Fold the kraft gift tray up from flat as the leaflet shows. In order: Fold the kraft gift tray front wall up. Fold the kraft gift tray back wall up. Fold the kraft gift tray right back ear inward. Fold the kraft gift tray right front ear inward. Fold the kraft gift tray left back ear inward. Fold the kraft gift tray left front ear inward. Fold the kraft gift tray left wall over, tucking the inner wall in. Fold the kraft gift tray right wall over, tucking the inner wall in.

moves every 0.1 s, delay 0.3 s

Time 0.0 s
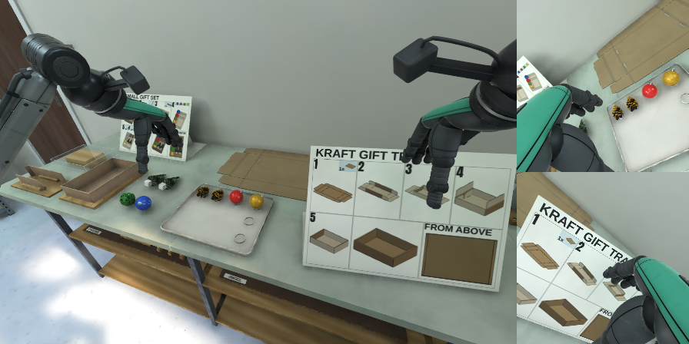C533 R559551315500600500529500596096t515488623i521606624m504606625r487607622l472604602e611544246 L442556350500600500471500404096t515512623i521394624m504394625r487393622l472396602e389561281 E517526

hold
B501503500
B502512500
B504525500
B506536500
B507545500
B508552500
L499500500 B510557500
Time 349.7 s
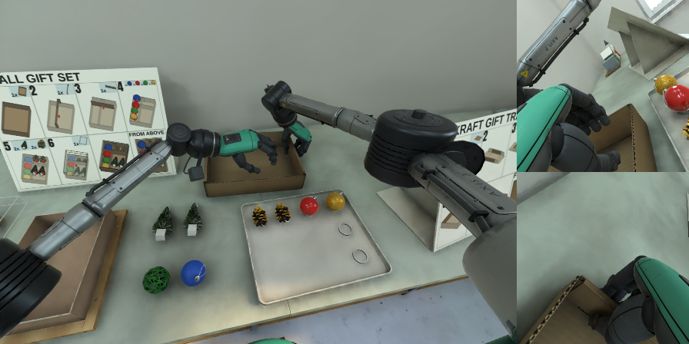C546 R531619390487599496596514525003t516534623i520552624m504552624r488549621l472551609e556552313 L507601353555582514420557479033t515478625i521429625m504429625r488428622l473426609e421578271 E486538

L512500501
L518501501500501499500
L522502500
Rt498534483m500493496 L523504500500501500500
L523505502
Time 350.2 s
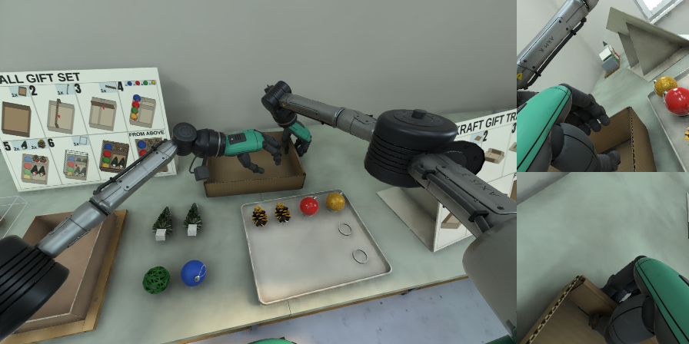C546 R531619390487599496596514525003t516534623i520552624m504552624r488549621l472551609e556552313 L512601353555582514420557480033t515478625i521429625m504429625r488428622l473426609e425578272 E486538

L522506503
L521507503
L518507502
L513506501
L509504500
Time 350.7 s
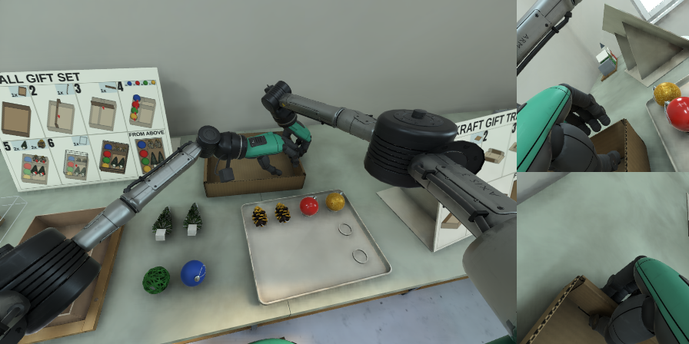C546 R531619390487599496596514525003t516534623i520552624m504551624r488549621l472551609e556552313 L524604354556582513420557481033t515478625i521429625m504429625r488428622l473426609e435578275 E486538

hold
hold
hold
L500502500
L500506500
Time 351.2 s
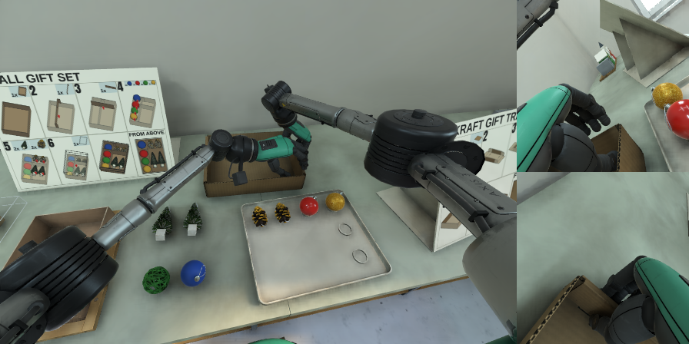C546 R531619390487599496596514525003t516534623i520552624m504551624r488549621l472551609e556552313 L528606355555582513420557481033t515478625i521429625m504429625r488428622l473426609e439578276 E486538

L500508500
Rt497534483m501494497 L499509500
L499510500500500500500
hold
L500509500m500504500
Li500502500m500505500
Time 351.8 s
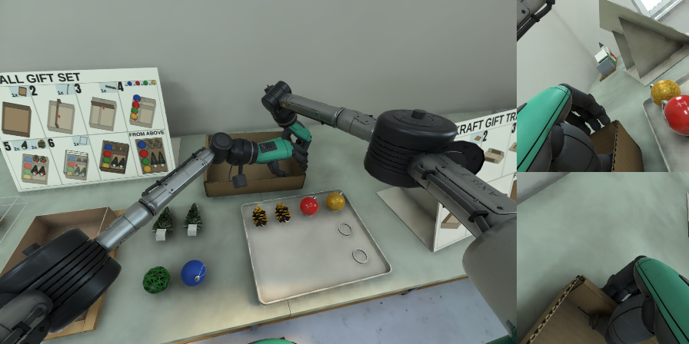C546 R531619391487599496596514525003t516534623i520552624m504552624r488549621l472551609e556552313 L528608355556581514421558481035t515478625i521428625m504426625r488428622l473426609e440579275 E486538

Li500503500m500506500
L500509500
Lm499507500
Li500504500m499508500
L500510500i500504499
Lm500509499
hold
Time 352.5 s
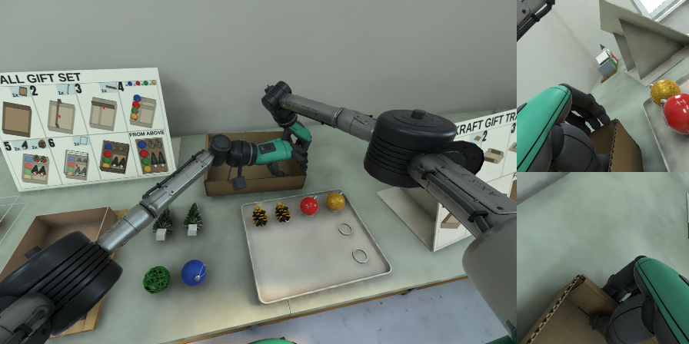C546 R532615389487599496596514524003t516534623i520553624m504552624r488549621l472551609e556548312 L529604353558581514421559482035t515477624i521428626m504426626r488428622l473426609e440575273 E486538

Lm500509499
Lm500509499
Rt497518494i500490496m500497499r500497498 Lm500510499
Rt499500500i500499500m500499500r500499500
Rt500499500i500501500m500501500r500501500l500501500
Rt500499500i499502500m500502500r500502500l500502500 L500510500m501510499
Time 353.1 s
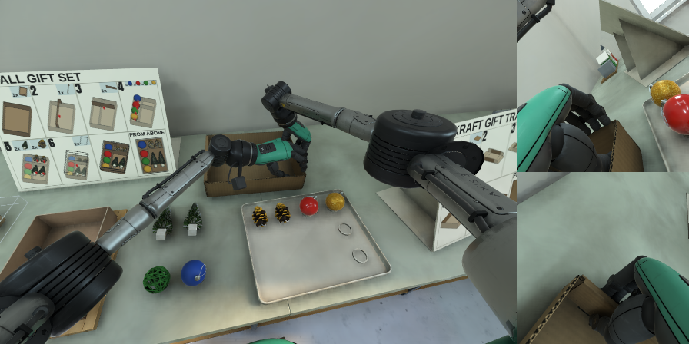C546 R532615389487599496596514524004t516534623i521553625m504552625r488549621l472551609e556548312 L529604353558580514422559482034t515477624i521429625m504427625r488428622l473426609e440575273 E486538

Rt499500499l500503500
Rl500502500 Li500501501
Lm500511498
Rm500500499 L500510500
Rt499502500i501500500m500501500r500506500l500506500
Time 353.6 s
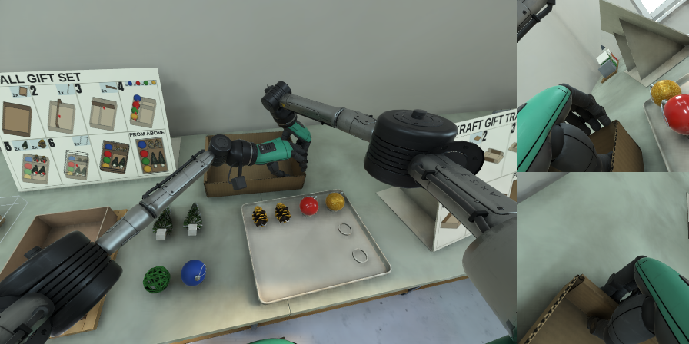C546 R532615389486599496596514524010t516530624i520556625m504554625r488552621l473554609e556548312 L529604353558581514422559482034t515477624i521430625m504428626r488428622l473426609e440575273 E486538

Rt499506500i501498500m500499500r500501500l500501500
Rt500512498i501495499m500497500r500497500l500497500 Li499500500
Rt501515496i500493498m500496499 Lm500511497
R501501501t500508498i500496498m500498499 Li500500499
Rt500503499i500498499m500500499r500499500 L500512500m501511497
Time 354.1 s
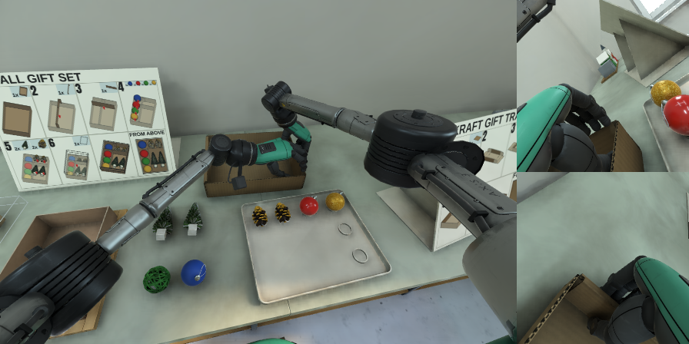C546 R532615389486599496596514524009t516531624i521555625m504554625r488554621l472557609e556548312 L529604353558581514421559482033t515477624i521430626m504428626r488428622l473426609e440575274 E486538

Rt500501499i500499499 L500514501i500499500m501511497
Rt500501500i499500500m500501500 L500516500i500499500
Rt499500500 L499516500m500512498
Rr500501500 L499517500
L500518500
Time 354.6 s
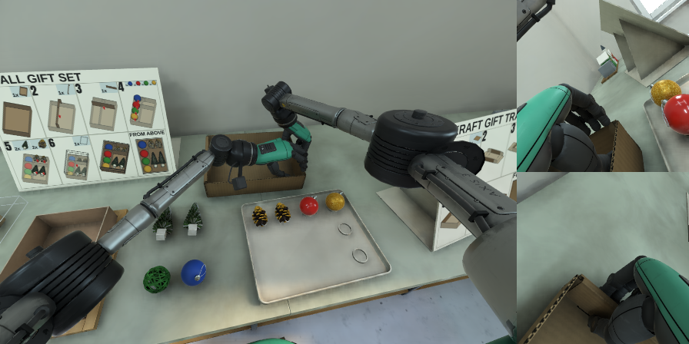C546 R532615389487599496596514524007t516532624i521555625m504554624r488551622l473553609e557548312 L529604353558580514422560482034t515477624i521429625m504428625r488428622l473426609e441576274 E486538

Ri501500500 Lm500514498
Rt499500500i501501500 L500518500i500500501
L500519500
Li501501500m501516497
Li501502500m501517497
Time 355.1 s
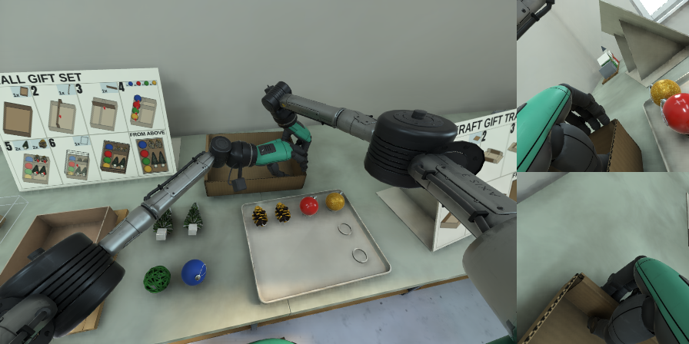C545 R528613388487599496596514525010t516530624i521556625m504555625r488552622l473553609e553546312 L525603353559580515422560482035t515477624i521428625m504426625r488428622l473426609e437574273 E486538

L500519501m501518496
Li500503500m500519496
hold
Lm500520496
Lm500520495
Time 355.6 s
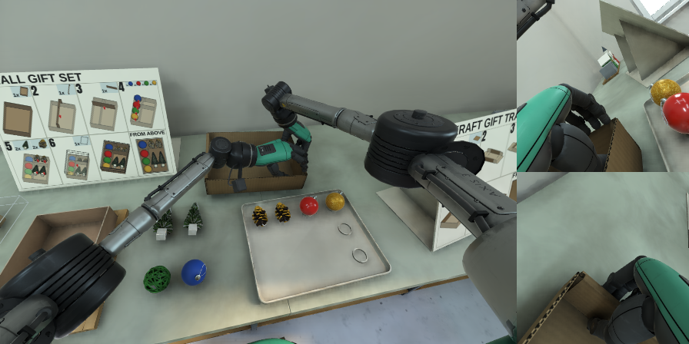C545 R528613388487599496596514525011t516529625i521557625m504555625r488552622l473553609e553546312 L525603353559579515423561482036t515477624i522428626m504425626r488428622l473426609e438574273 E486538

Li500503500m501521495
Rt500506498i500497499m500499500 Lm501521495
R501502502t501512496i499494498m500497499r500499499 Lm501521495
Rt501519494i499491497m500495498r500497499 Li499503499m500521494
Rt501519494i499491497 Lm500521494
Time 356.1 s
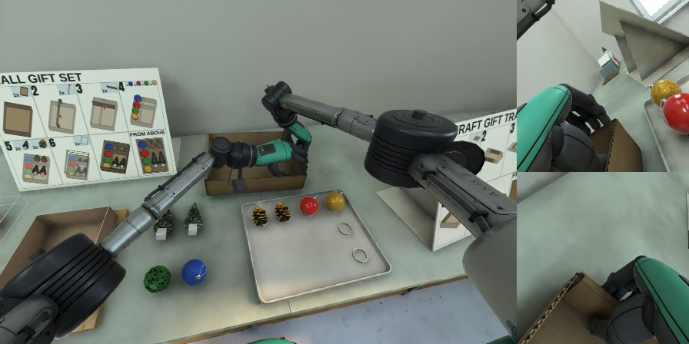C545 R527613388487599496596514525011t516530624i521556625m504555625r488552622l473553609e553546312 L525603353559579515423561482034t515477624i521429626m504427626r488428622l473426609e438574273 E486538

Rt501519494i499490497m500494498l500499500 Lm500521494
Rt501517494i499490496m500494498r501497499l500498500 Li500501500m501521495
Rt501518494 Lm501521495
R500502502i500490496
Rr500498499 L499520500i500500501
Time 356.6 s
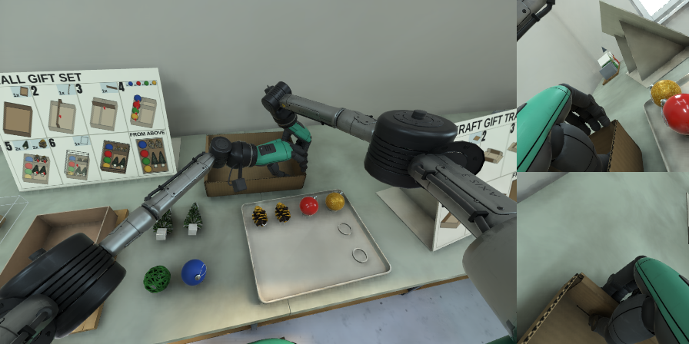C545 R528613388487599496596514525004t516534624i520554625m504553625r488551621l473552609e553546312 L525603353559579515423561483033t515477624i521431625m504428625r488428622l473426609e438574273 E486538

hold
Li500499500
hold
hold
Lm500522494
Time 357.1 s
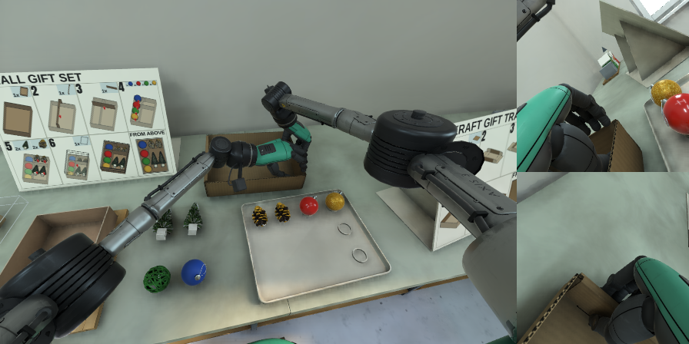C545 R527613389487599496596514525004t516534624i521554625m504552625r488551621l473551609e552546312 L525603353559579516423561483033t515477624i521430625m504428625r488428622l473426609e438574273 E486538

hold
hold
Li501499501
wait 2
Lm502521495
hold
Li499501500
Li499501499
Rt501509497i500495498m501497498r500499500
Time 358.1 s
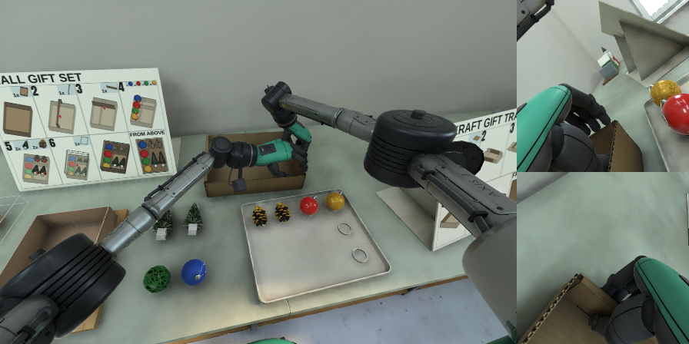C545 R527613389487599496596514525004t516534624i521554625m504552625r488551621l473551609e552546312 L525603353559579516423561483034t515477624i522428626m504429625r488428622l473426609e438574273 E486538

Rt499500500i500499500m500499500r500499500
Rt500499500i500501500m500501500r500501500l500501500 Li500501500
Rt500499500i500502500m500502500r500502500l500502500
Li500502500
hold
R501502502
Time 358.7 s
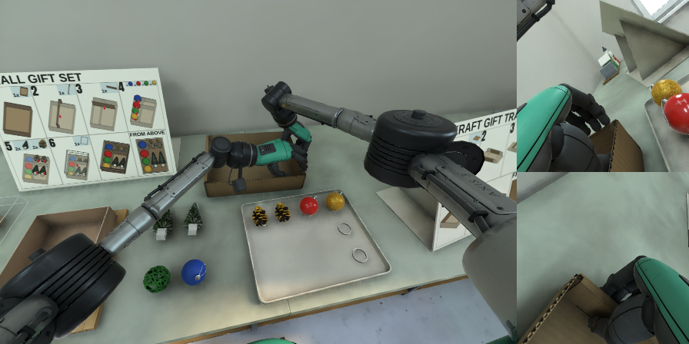C545 R527613389487599496596514525008t516532624i521556625m504554625r488552622l473551609e552546312 L525603354559579516423561482034t515477624i521429625m505429625r488428622l473426609e438574273 E486538

hold
Rt500498500i500502500m499502500r500503500l500503500
Rt500497500
Rm500502500
Rt500501500i500503500m500505500r500505500l500505500
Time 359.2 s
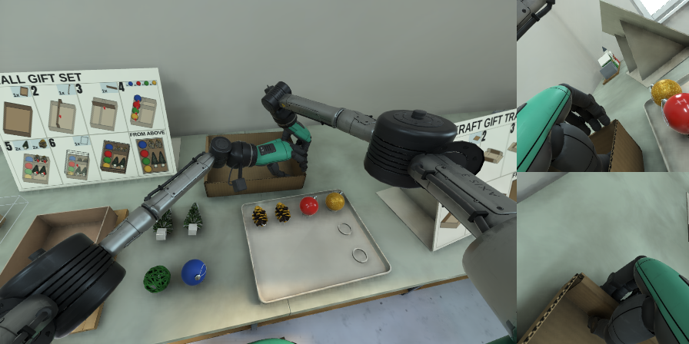C545 R527613388486599496596514525010t516531624i521557625m504555625r488553622l473553609e553546312 L525603353559579516423561482034t515477624i521429625m505429625r488428622l473426609e438574273 E486538

Rt500503500m501505500r500506500l500506500
Rl500507500 Lm500521495
Rt499502500i500501500r500503500l500505500
hold
hold
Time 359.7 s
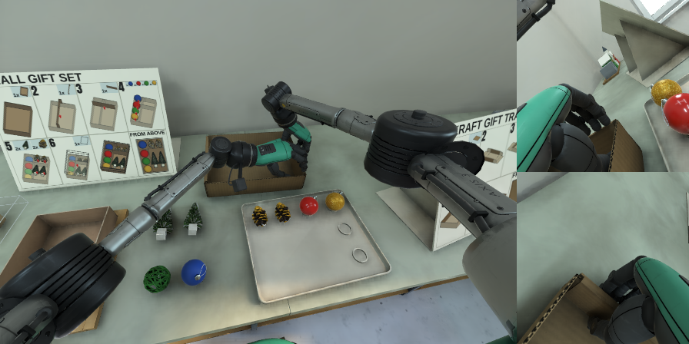C545 R527613388486599496596514525015t516531624i521561625m504561625r488561622l473561609e553546312 L525603353559579516423561482033t515477624i521429625m504429625r488428622l473426609e438574273 E486538

hold
hold
Li500501500m500521495
R502504502t499502500
R503505503
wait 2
L499516501
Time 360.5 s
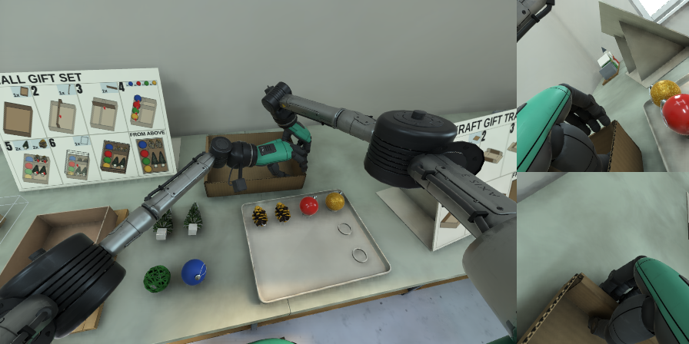C545 R528613389486599496596514525016t515531625i521561625m504562625r487562622l473564609e553546312 L525603353559579516423561483033t515477624i521430625m503429625r488428622l473426609e438574273 E486538

Rt501503499 L499510501e496496504
L499499502i500499500m502520495
Rt501504499 L497489502m502518495e490488507
L490484500m502513495
Rt500501500 L484482495m500498500
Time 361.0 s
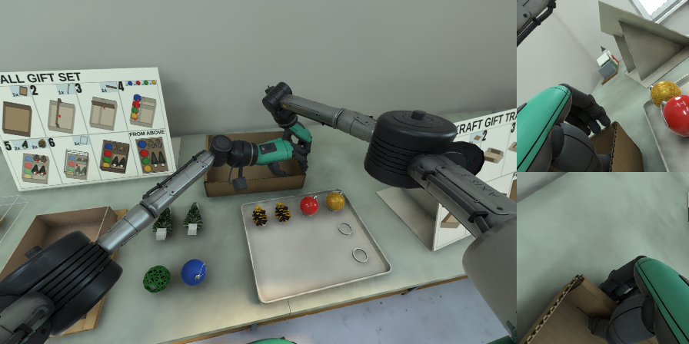C546 R532616389486599496596514524016t514530625i521561625m504562625r487562622l473564609e557548312 L530603353558581514421559482030t515477624i521430625m503435626r488428622l473426609e440575274 E486538

Rt500499500 L474485490499500501500t500502500i500498500m500487503r500498500l500499500
L467487487499500502500t500499500i500501500m499484504r500501500l500501500
L465488488499500502500t500504500i500496500m500483503r500496500l500496500
L467487489499500502500t500501500i500499500m500491501r500499500l500499500e468494491
L470486488499500503500t500506500i500494500m500491500r500494500l500494500
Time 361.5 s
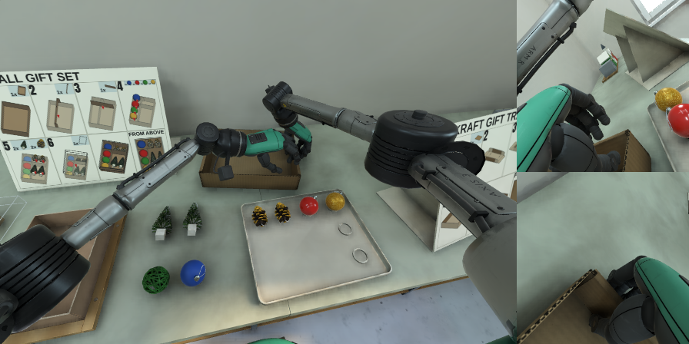C546 R531620391486599496596514525014t515533624i521562625m504562625r487562622l473564609e556552313 L517599351555583514420556480031t515478625i521428625m504436624r488427622l473426609e426576273 E486538

L472485487499499503500t500501500i500499500m500498500r500499500l500499500
L473483485499499503500t500506500i500494500m500494500r500494500l500494500
R500500499 L473483484498499504500t500502500i500499500m500498500r500499500l500499500
L472485484498498504500t500507500i500494500m500493500r500493500l500495500
L472487484499498504500t500502500i500499500m500498500r500499500l500499500e474488485
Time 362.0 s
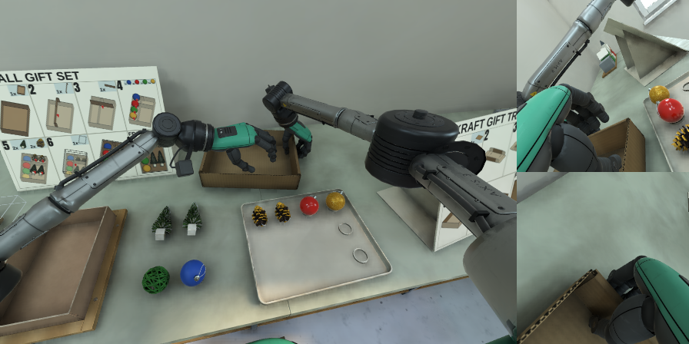C546 R531620390486599496596514525014t515533624i521562625m504562625r487562622l473564609e556552313 L501591344550586514417552478044t515482625i521423626m504424625r488423622l473421609e409572267 E486538

L473488482499498503500t500506500i500494500m500494500r500494500l500494500
L474489481498498503500t500502500i500498500m500498500r500498500l500498500
L476492481498498503500t500507500i500493500m500493500r500493500l500493499
L480493482499499503500t500502500i500498500m500498500r500498500l500498500
L486495487499499502500t500507500i500493500m500494500r500494500l500497500
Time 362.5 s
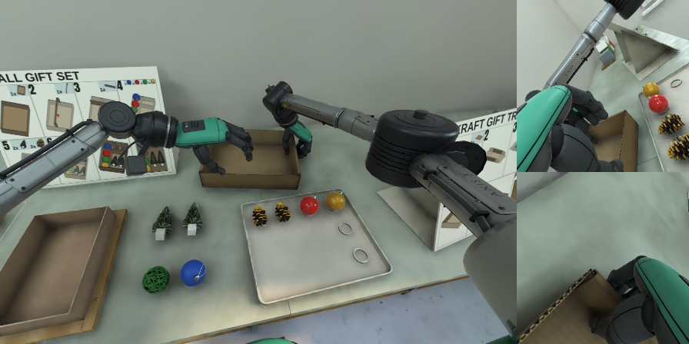C546 R531620390486599496596514525014t515533624i521562625m504562625r487562622l473564609e556552313 L486584335544589514415546473057t515489625i521417626m504417625r488416622l473414609e395566258 E486538

L491497492t500510500i500490500m500490500r500490500l500494498
L496499496t500515500i500485500m500485500r500485500l499488495
Lt501515498i500486498m500484500r500484500l500488495
L500500500i500491498l499490495
hold
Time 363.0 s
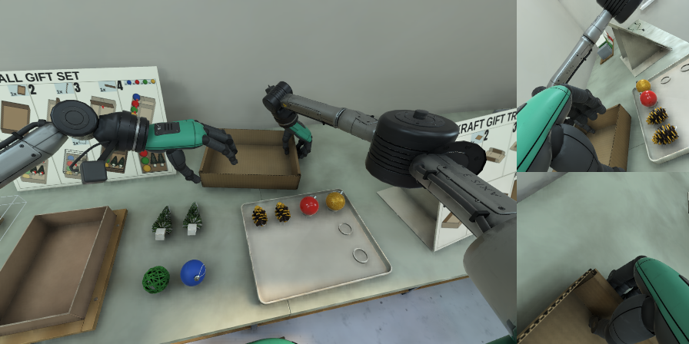C546 R531620390486599496596514525014t515533624i521562625m504562625r487562622l473564609e556552313 L479581329541590513414543471084t514502625i521403626m504404625r488403622l473406607e389564252 E486538

Lm500499500
hold
hold
hold
hold
hold
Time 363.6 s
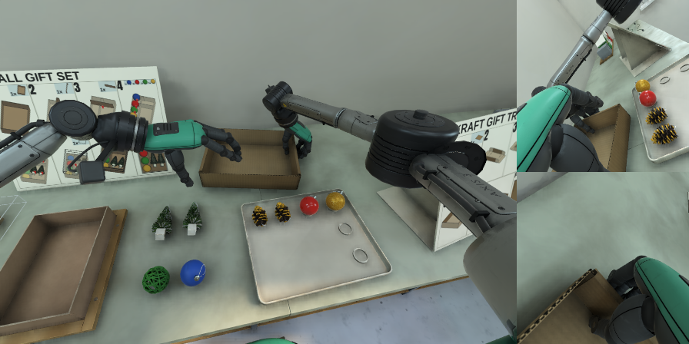C546 R531620390486599496596514525014t515533624i521562625m504562625r487562622l473564609e556552313 L479582329541590513414543471096t515512623i521396625m504394625r488393622l472395602e389564252 E486538

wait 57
Rt500498500i500502500m500502500r500502500l500502500
hold
R500499499t500493500i500506500m500506500r500506500l500506500
R500497499l500506500
R501495500t500495500i500505500m500505500r500505500
R500493499t500492500i500508500m500508500r500508500l500508500
R500488499t500495500i500505500m500505500r500505500l500505500
R500481499t500491500i500508500m500508500r500508500l500508500
R501473501t500496500i500503500m500503500r500503500l500503500
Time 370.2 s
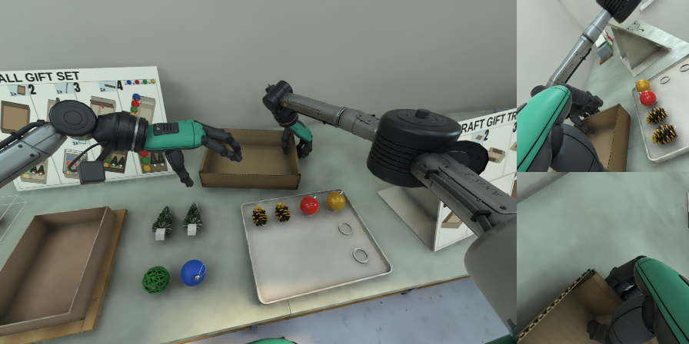C546 R531618390486599496596514525028t515525624i521569625m504569625r487569622l473571609e557551313 L479582329541590513414543471096t515512623i521396625m504394625r488393622l472395602e389564252 E486538

R501466502t500492500i500508500m500507500r500508500l500507500
R502465501t500496500i500504500m500503500r500504500l500503500
R502469498t500492500i500508500m500508500r500508500l500508500
R502474494500499499500t500497500i500503500m500503500r500503500l500503500
R502476489500497498500t501493500i500507500m500508500r500507500l500504500
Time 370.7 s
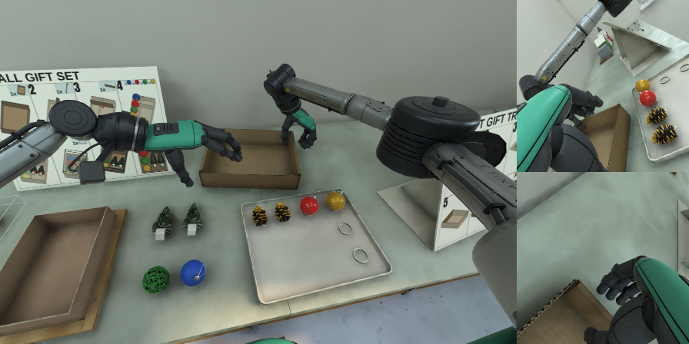C546 R532605391486599496596514525049t515515624i521579625m504579625r487580622l473582610e560545314 L478582329541590513414543471096t515512623i521396625m504394625r488393622l472395602e389564252 E486538

R504477485500496498500t501497500i500503500m500503500r500503500l500502499
R507476482501495498500t500492500i500507500m500508500r500507500l500505498
R508477479501495497500t500497500i500502500m500502500r500502500l500503499
R508480478500495497500t500493500i500507500m500507500r500507500l499507498
R506486481500496498500t500497500i500503500m500503500r500503500l499506498
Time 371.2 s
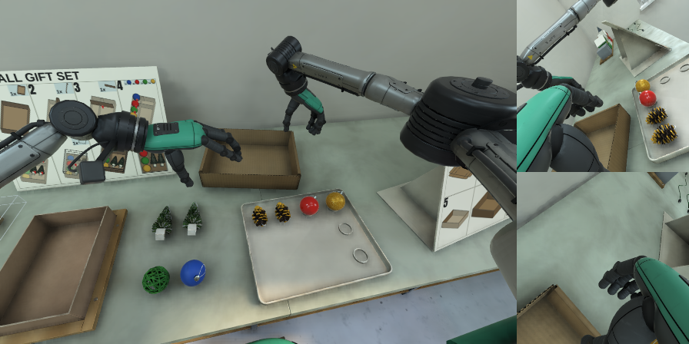C546 R533591385489599496595512529065t515507624i521587625m504587625r487587622l473588610e571539313 L479582329541590513414543471096t515512623i521396625m504394625r488393622l472395602e389564252 E486538

R504491488500497499500t500492500i500508500m500508500r500508500l499508497e512491496
R502496494t500489499i500511499m500511500r500511500l499510495
R501499498t500488499i500511499m500512500r500512500l500510495
Rl500507496
hold
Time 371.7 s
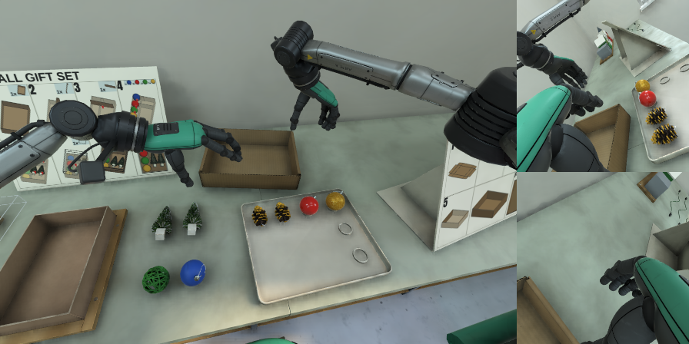C546 R537583376493600497593507537084t515497624i522597625m504596625r487597622l472596607e580535310 L479582329541590513414543471096t515512623i521396625m504394625r488393622l472395602e389564252 E486538

hold
hold
R500499499
R499498498
R499497498
hold
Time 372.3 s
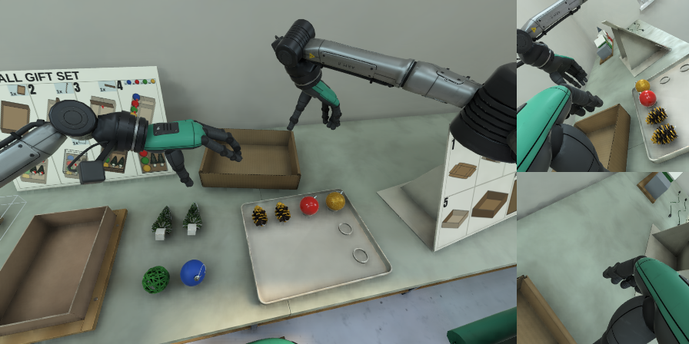C546 R537583376493600497593507537096t515488623i522606624m504606625r487607622l473602604e580535310 L479581329541590513414543471096t515512623i521396625m504394625r488393622l472395602e389564252 E486538

hold
hold
hold
hold
hold
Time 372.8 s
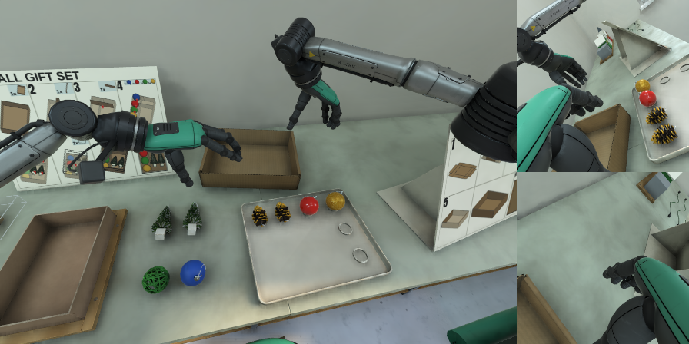C546 R537582375493600497593508537096t515488623i522606624m504606625r487607622l473602604e580535310 L479581329541590513414543471096t515512623i521396625m504394625r488393622l472395602e389564252 E486538

hold
hold
hold
hold
hold
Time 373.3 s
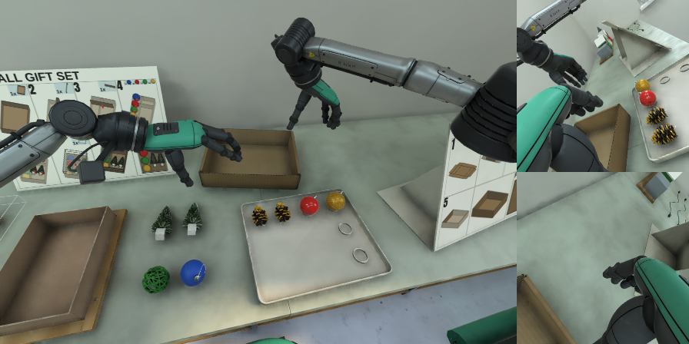C546 R537582375493600497593508537096t515488623i522606624m504606625r487607622l473602604e580535310 L479581329541590513414543471096t515512623i521396625m504394625r488393622l472395602e389564252 E486538

hold
hold
hold
hold
hold
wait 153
done
